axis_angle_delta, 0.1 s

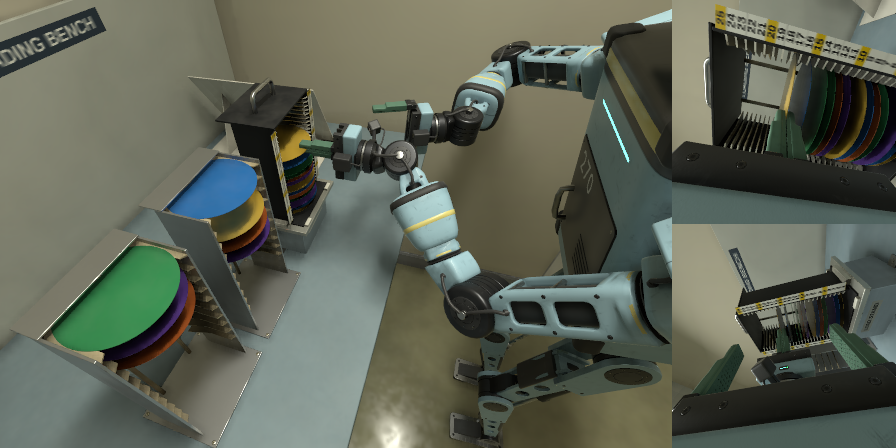R 505 -141 260, 93 37 0, 0 -1 -100, 110. L 635 -22 279, 100 -1 0, 0 0 -100, 0. Base. Camera 361 543 694, 24 -64 -73, -95 -31 -4

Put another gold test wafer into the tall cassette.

right position: 0.0 0.0 0.0
left gripper: 1.4
